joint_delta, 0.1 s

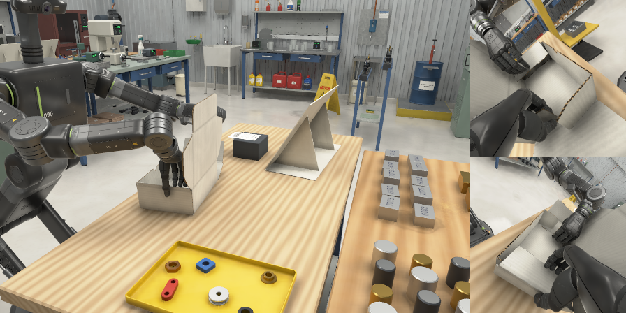R joints 81 17 -66 47 102 -86 -72, 585 -92 73, 0 -2 -100, -15 99 -2, 52, tips 15 9 124, 21 74 125, 4 78 125, -12 75 122, -28 77 109. L joints 65 27 -54 66 89 -76 -55, 564 113 17, 1 -1 -100, -12 99 -1, 0, tips 20 -40 123, 22 -52 125, 5 -49 124, -12 -49 120, -26 -49 109. Torso joints 283. Base. Camera 1115 -909 538, -36 86 -36, 92 38 1

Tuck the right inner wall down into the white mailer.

R503495496497497498499486t501519498i500498500m500499500r500500500l500500500 L492495494489495505491501t500471486i497516492m499506497r500500500l500500500 B500500500
